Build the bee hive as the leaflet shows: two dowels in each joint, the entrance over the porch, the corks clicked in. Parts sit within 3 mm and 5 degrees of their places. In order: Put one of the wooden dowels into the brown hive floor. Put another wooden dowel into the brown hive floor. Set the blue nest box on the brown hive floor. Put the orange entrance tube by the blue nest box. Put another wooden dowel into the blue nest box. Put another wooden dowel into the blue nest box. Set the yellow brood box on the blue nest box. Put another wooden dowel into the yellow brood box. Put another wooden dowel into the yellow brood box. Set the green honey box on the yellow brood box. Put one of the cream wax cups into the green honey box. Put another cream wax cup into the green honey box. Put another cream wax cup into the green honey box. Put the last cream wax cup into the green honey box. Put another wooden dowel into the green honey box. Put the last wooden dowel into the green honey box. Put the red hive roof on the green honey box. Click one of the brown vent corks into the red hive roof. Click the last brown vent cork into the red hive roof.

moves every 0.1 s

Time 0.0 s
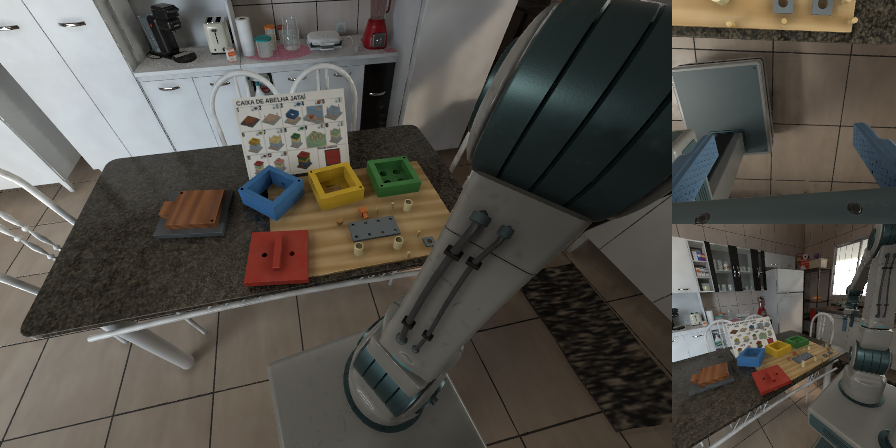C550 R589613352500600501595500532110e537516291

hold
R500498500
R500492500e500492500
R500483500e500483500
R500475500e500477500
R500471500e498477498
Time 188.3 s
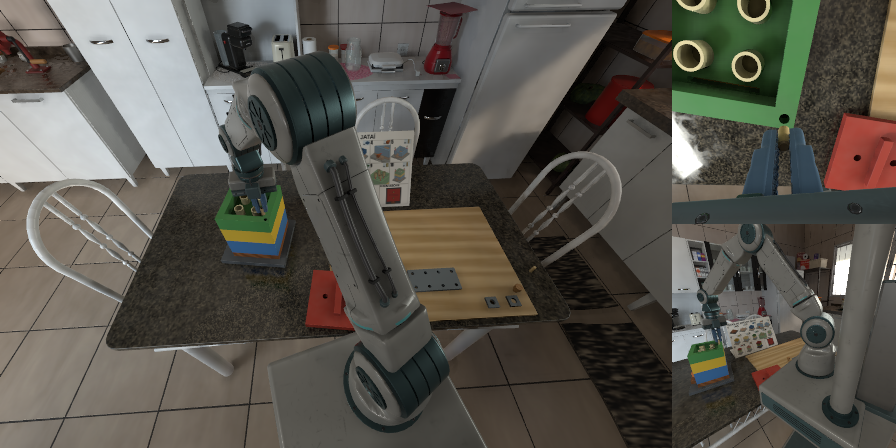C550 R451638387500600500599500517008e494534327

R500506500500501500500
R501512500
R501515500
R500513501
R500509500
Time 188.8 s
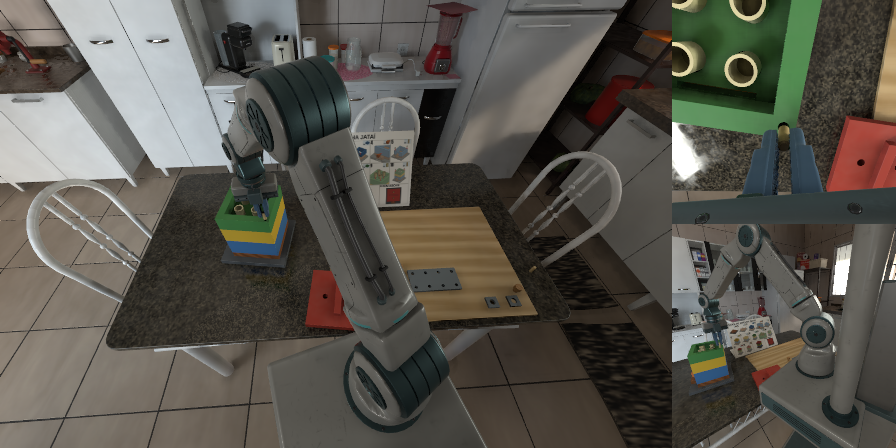C550 R451644387500600500599500516008e492535329

R500507500
R500507500
R500508500
R500509500
R500508500
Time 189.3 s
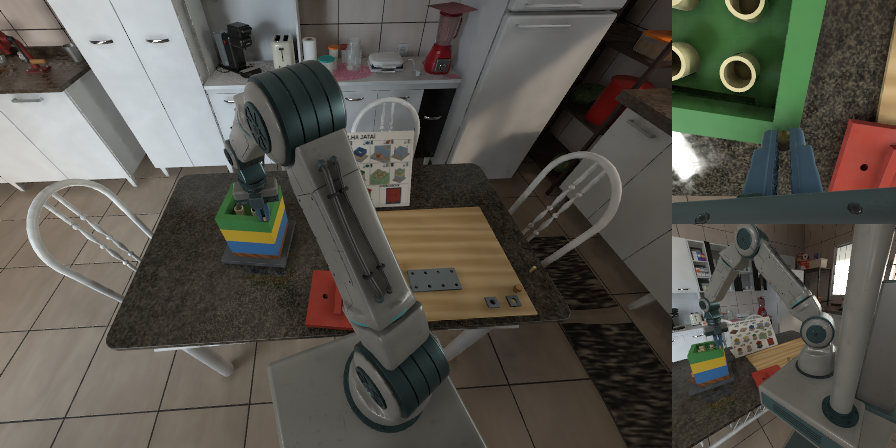C550 R451648387500600500599500516008e491537330

hold
hold
R501501500500500500536
hold
hold
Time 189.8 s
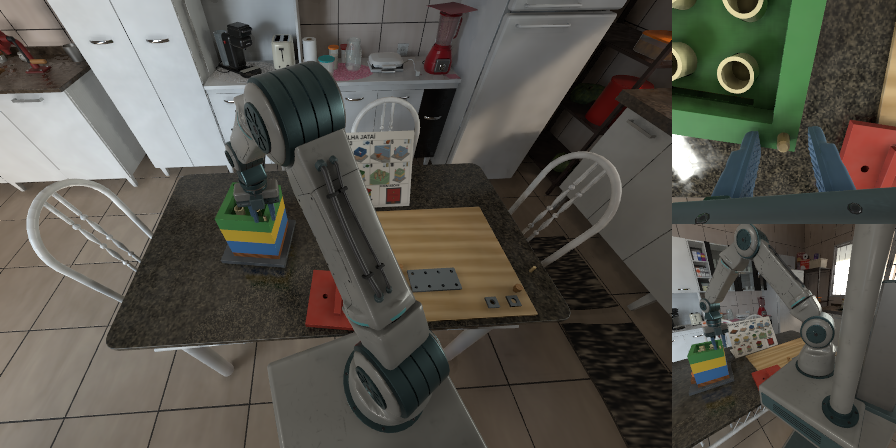C550 R451649387500600500599500516044e491537330

hold
R500498500
R500491500
R500483500
R506479500
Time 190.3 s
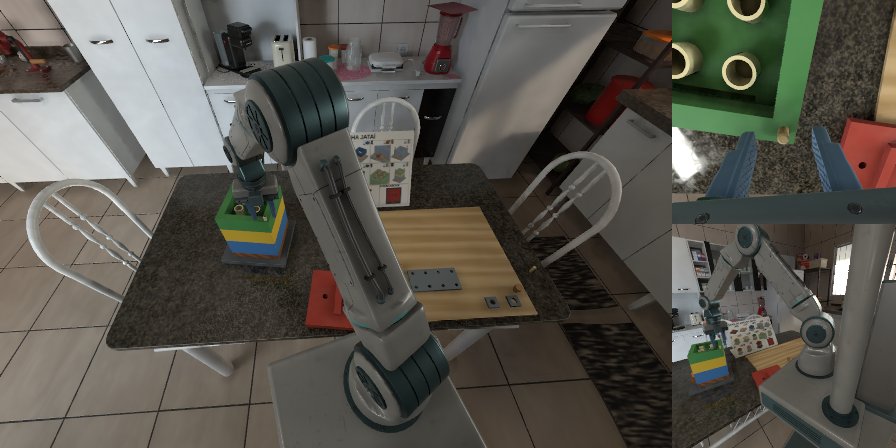C550 R451644387500600500599500516044e492536329

R515481499
R530485499500501500500
R542489498
R551494497501502500500
R556498497501502500500
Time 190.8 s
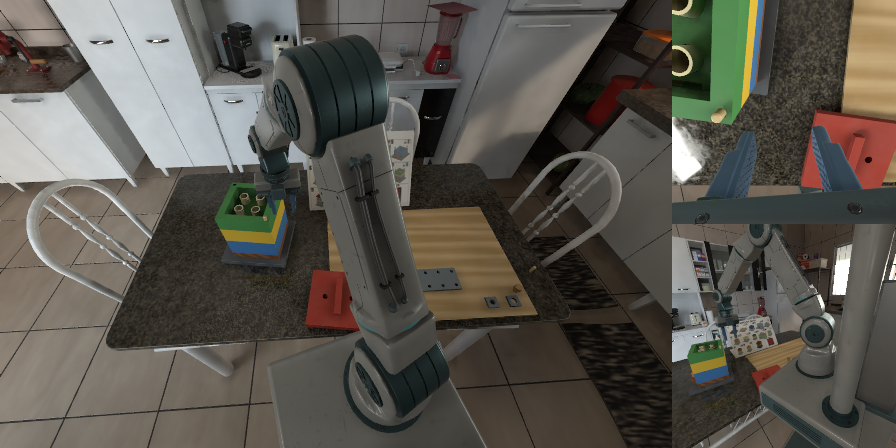C550 R470639386499600501599500514044e501529324

R558501497501502500500
R558502497501502500500
R557504497
R557505497501501500500
R557506496501502500500
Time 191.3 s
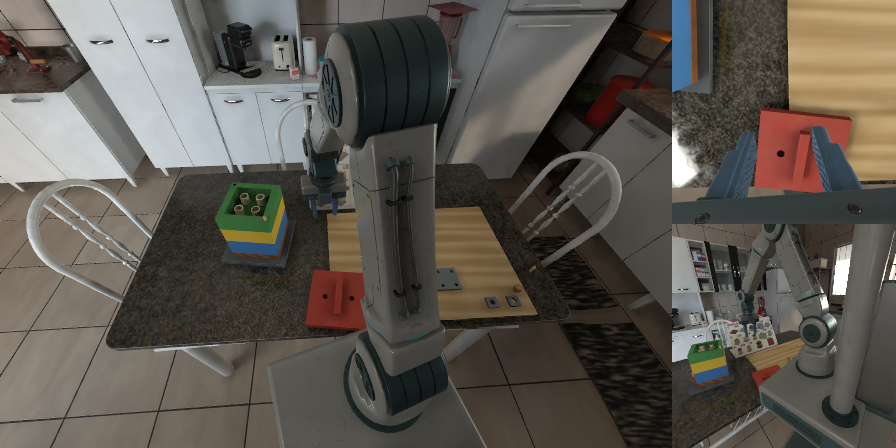C550 R499641384499600503599501511044e514524319

R557507496
R557507496501502500500
R557508497501502500500
R557508497501502500500
R557509497501502499500
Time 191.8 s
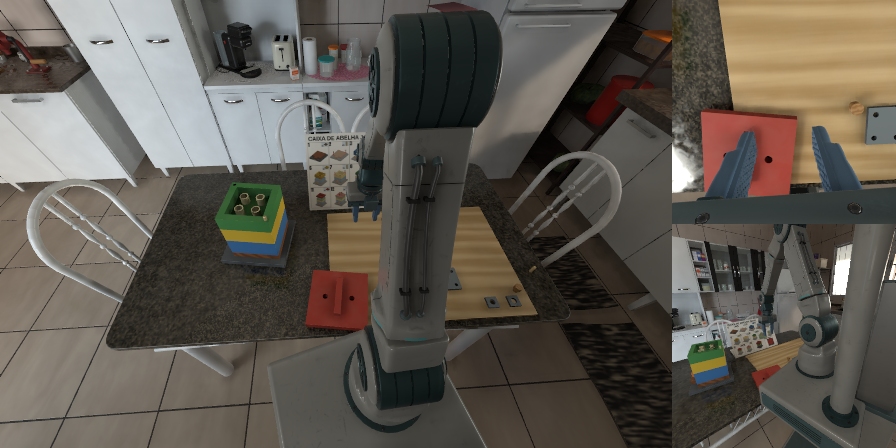C550 R527645383499600505600501508044e524523319

R556510497501502499500
R556510497
R556510497501502500500
R557511497501502500500
R557511497501502500500
